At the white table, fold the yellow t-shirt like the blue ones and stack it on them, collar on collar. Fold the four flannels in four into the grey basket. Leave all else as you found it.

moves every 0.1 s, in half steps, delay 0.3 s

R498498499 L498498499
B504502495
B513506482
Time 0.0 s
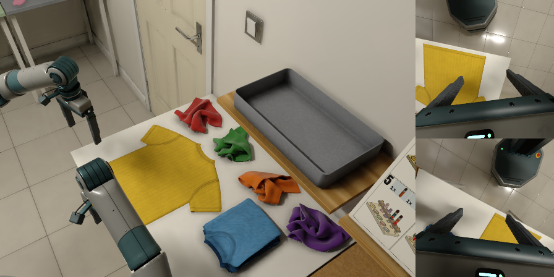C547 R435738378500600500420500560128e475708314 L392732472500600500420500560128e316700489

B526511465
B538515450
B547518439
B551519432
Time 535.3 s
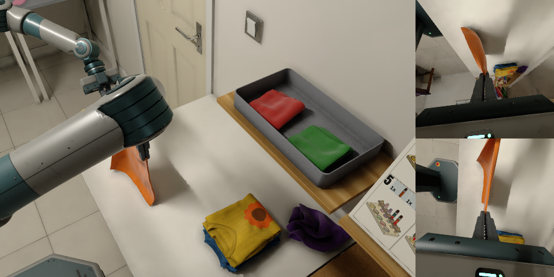C547 R453721435500600500584500554003e471610364 L426722477541565436584500554003e319658542

R547544527 L546546531
R549544528 L548544531
R549546528 L548544531
R547544529 L548544531
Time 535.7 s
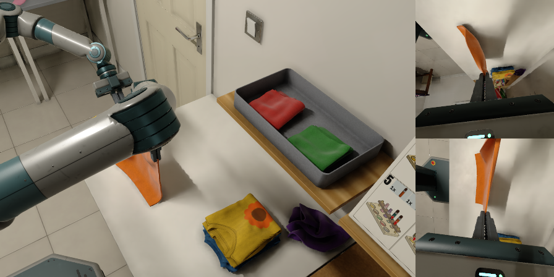C547 R461728440500600500584501554003e472618368 L433730482541565436584500554003e326663541

R547544527501500498500 L546544531
R545542527 L545544529501498498500e547532483
R544542525503500495500 L543542528503498497500
R544540525 L543542528
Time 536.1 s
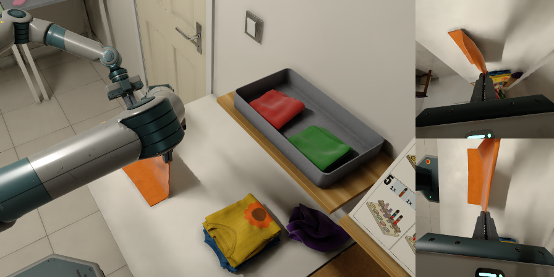C547 R469736445499600499584501554003e473626372 L442737487541565436584500554003e333669539

R542540524503500495500 L540540526503498497500
R539536523503500495500 L540538525503500497500
R537536521e501558512 L535536524503500497500
R534532520503500495500e501558512 L535532522503498497500
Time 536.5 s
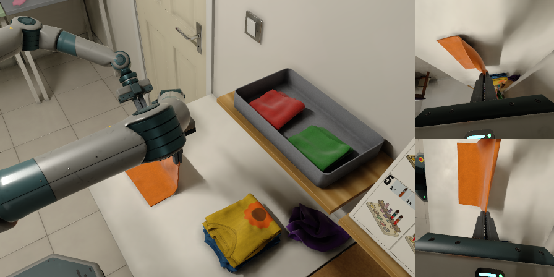C547 R476743450501600500584499554003e473633376 L449745492542564436584499554003e340674536

R532530518 L530530521503498497500
R529528517 L527528517
R525524514503500497500 L526524518
R522520511 L520522513502498499500
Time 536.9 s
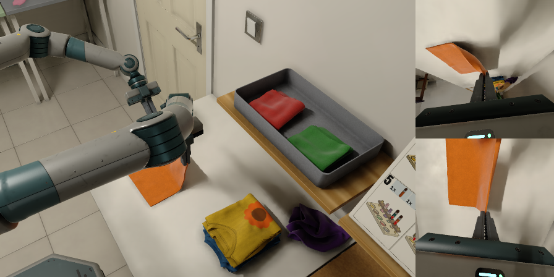C547 R482750454503600502584497554003e473642378 L455751496543564437584497554003e346679533

R516512506 L513514509
hold
hold
L498498501502500499500
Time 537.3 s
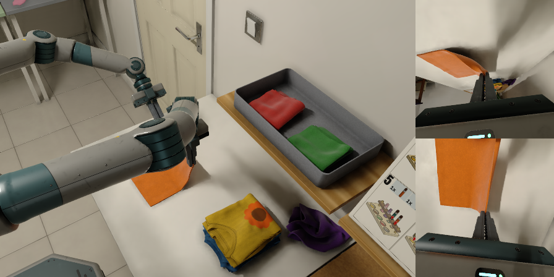C547 R487754457504600503584496554003e473646380 L460756499544564437584496554003e350683530

hold
R499496498499500498500
hold
L499496498
R498494494 L498494499502502499500
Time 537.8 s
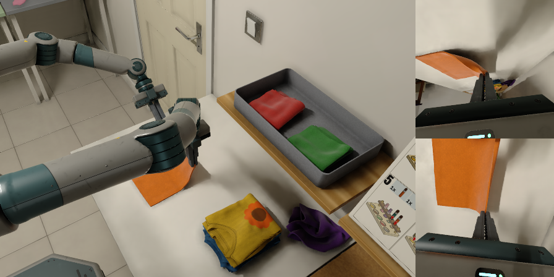C547 R487755457504600503584495554003e473647380 L460756499544564438584495554003e351683530

R496492493501498496500 L497492497503506497500e515494496
R494488491504498493500 L497490495503512497500
R491486490504498491500 L494490493505518497500
R488486487506500490500 L492490492505522497500
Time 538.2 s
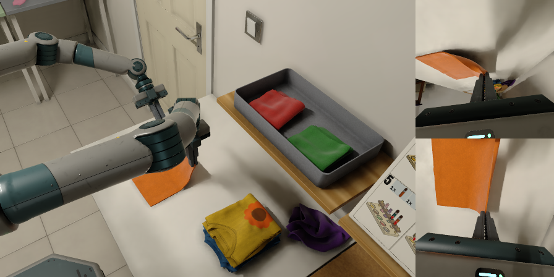C547 R487754457505600503584494554003e473646380 L460756499544564437585494553003e351683530

R486488485506500490500e506486484 L489490490507524496500
R486490485506500490500e508494477 L487488489507526496500
R483492484506500490500e509500479 L484488488507528496500
R481494484506500490500e507500481 L482490486509530495500
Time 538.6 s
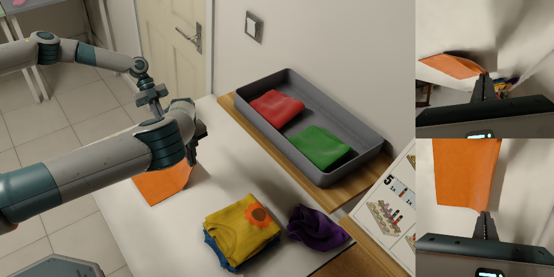C547 R486753456510599506583488554003e474642378 L459755498538565434590491543003e354682529

R479496483506500490500e505492486 L481492482509532495500
R476498481506500492500e505498488 L479496483511532495500
R476498481506500492500e506500484 L477498483515532494500
R478498481506500492500e507508486 L474500482518528491500
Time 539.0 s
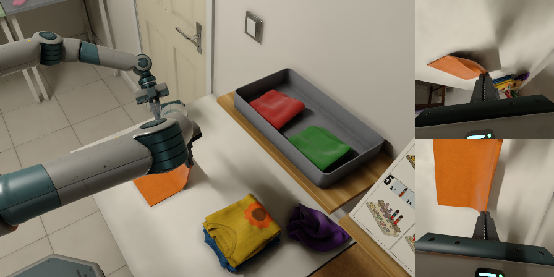C547 R483752454515598509583483554003e475641374 L457754497530567432595487529003e357680527

R479498483504498493500e507512486 L474500480520526490500
R479500483504500493500e507514486 L472500481520524490500
R477500483504500493500 L470498481518524491500
R479502485504500493500 L470500479519522493500
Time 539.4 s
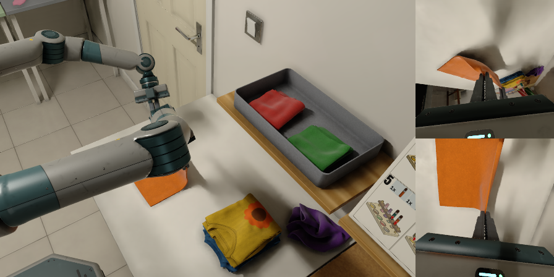C547 R479752451520597513581476553003e476640371 L453754494521572434598481510003e358678528

R482502486504500493500 L470500479517520493500
R484502488505500495500 L472500481515518494500
R486502487503500495500 L474498482513516494500
R489502490 L479498485509512495500
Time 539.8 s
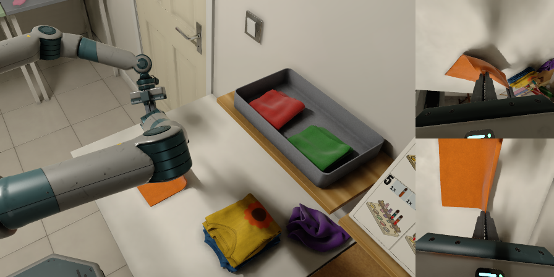C547 R476752449524596515580472553003e477641369 L449754491517577439597476496003e356675530

R492502492501500498500
L495498495502504499500
hold
R499498498
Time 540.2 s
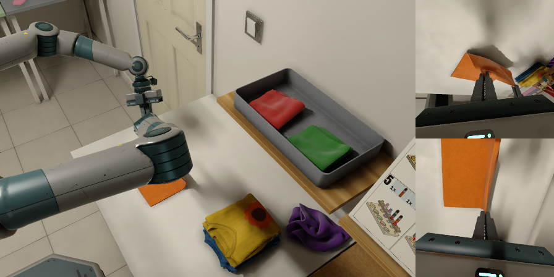C547 R474753447526595516580469552003e477641369 L445754489514581443596474487003e354674531

hold
hold
R495500495501500498500 L495500495503502497500
R487504491505500495500 L487504491505502495500e491494505
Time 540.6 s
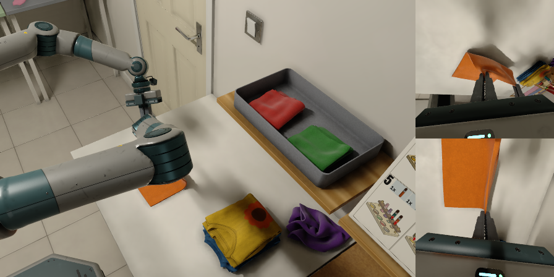C547 R474753447526595517579469552003e477641368 L445754489514581443595474486003e354674531

R479508485506500490500 L478506489506502492500
R474510482509500487500 L472508487508502490500
R471514479510500485500 L469510484509502487500
R469516477510500485500 L466512482509504487500
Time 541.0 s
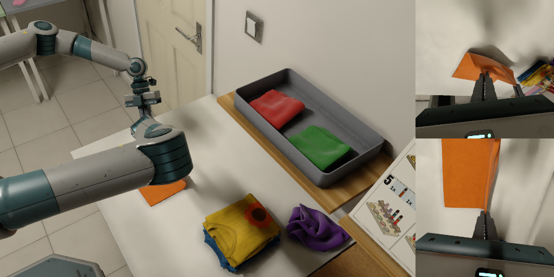C547 R472754446530594519578465551003e477642368 L443755488515582445595472484003e352673532

R467520476512500482500 L464516481511504487500
R466520474512500482500 L462518481511504487500
R464524473514500482500e498548507 L461522479512502484500
R464524473514500482500 L461522477512502484500
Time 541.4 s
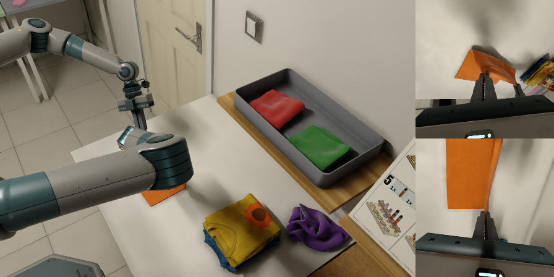C547 R468757443537590524575456549003e478646368 L438757485520583449592466481003e346672535

R464528473513500480500 L461524477512502482500e463500510
R464530473511500480500 L461526479512502482500
R466532474511500480500 L464528481510500483500
R468534473512502482500 L464530481510500485500
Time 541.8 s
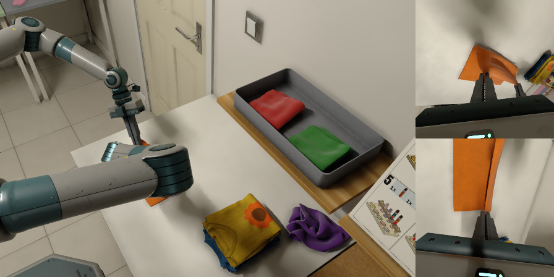C547 R461762439547583531569444545003e478655368 L431762481528585455588458477003e339672537

R469532475510502485500 L466530480511500487500
R471532477508502485500 L470528481509500487500
R473530478507500488500 L473526484508500490500
R476530480506500490500e478526541 L475526486506500492500
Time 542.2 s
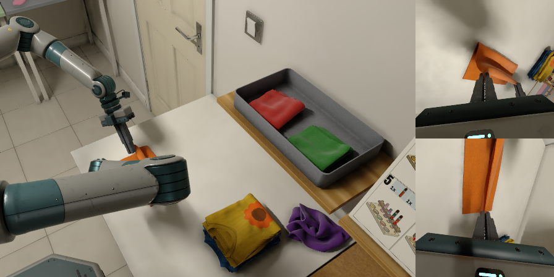C547 R456767436554576536564435541003e476666371 L426766479535584459584453475003e333674538

R479526483504500493500e473492567 L478524489505500495500
R481522484504500493500e464472590 L481522491505498495500
R489514489e470472572 L486516493
R495508491501502496500 L493508496
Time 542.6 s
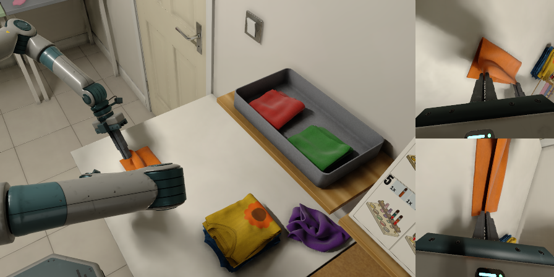C547 R451772433558571539560430539003e472672376 L422772476539584462582449473003e329677538

R500502494
hold
hold
hold
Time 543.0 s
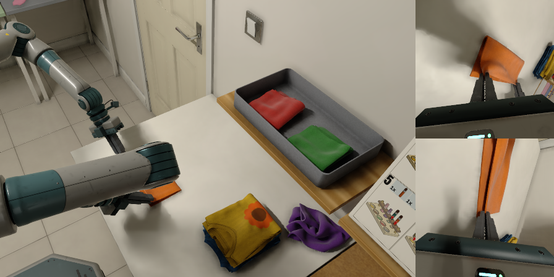C547 R450774432560569540558428538003e468669385 L421773475541583462581448473003e328678538

hold
R498498494 L499500502
R498500492 L497500503
R495502491498500501500 L496500501
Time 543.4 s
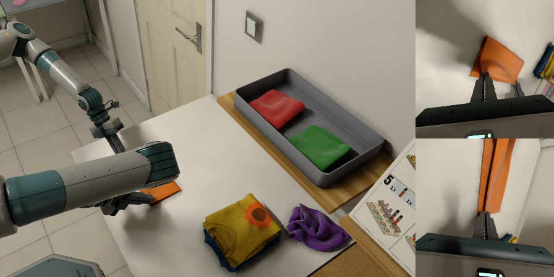C547 R450774432560569540558428538003e468669386 L421773475541583462581448473003e328678538

R495502489498500501511 L494500502502498501515
R495498489495500503500e504500491 L494498502502498501511
R494492491495500505500e510496483 L494494502
Re510496483 L496492499500500500500
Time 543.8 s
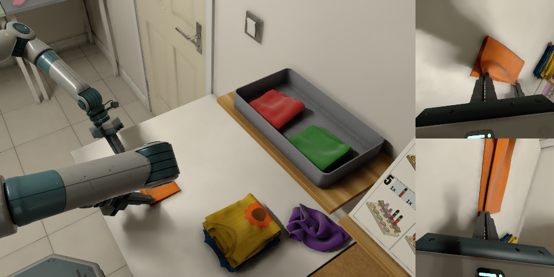C547 R450774431560570539558428538014e468670386 L420774475541583463581448473018e327678538

R495494495497500505500 L494492500
R488494493494500510500e511496478 L484490502498492501500
R479490485488500518504e522494457 L473484507494482502505
R471482479484502525500e531488440 L463476510492472502500
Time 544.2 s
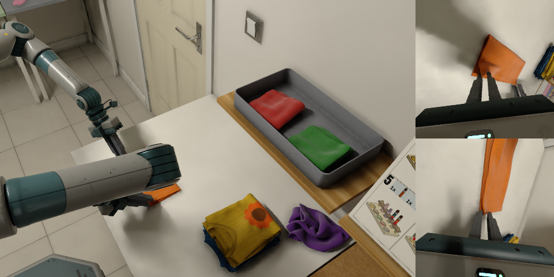C547 R449773430558572537561431540014e470669383 L419773476541584463581449473014e326678538

R469474477481500530505e532482433 L459470511493468504500
R474470482483500527500e526478443 L464472505496470507500
R480470487485500523500e521478455 L472472505498474509500
R485470492489500520500e517464471 L479472506499474511500
